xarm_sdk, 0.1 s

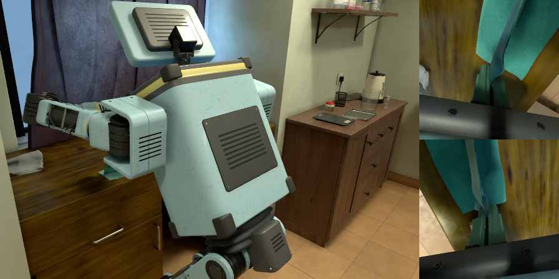R 463 -118 828, 48 0 -88, 88 0 48, 2. L 476 90 823, 47 18 -86, -88 0 -48, 2. Base. Camera -637 696 1399, 63 -69 -36, -72 -69 4
right.set_servo_cartesian([462.7, -117.9, 828.2, 151.4, 0.1, 90.2])
right.set_gripper_position(14)
left.set_servo_cartesian([476.3, 90.2, 823.2, -151.0, 8.9, -84.9])
left.set_gripper_position(15)
base.move(0.0, 0.0, 0.0)

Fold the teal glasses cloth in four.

right.set_servo_cartesian([458.6, -118.6, 824.5, 149.9, -0.1, 90.2])
right.set_gripper_position(0)
left.set_servo_cartesian([472.8, 90.1, 820.2, -149.8, 8.8, -84.6])
left.set_gripper_position(0)
base.move(-0.1, 0.0, 0.0)
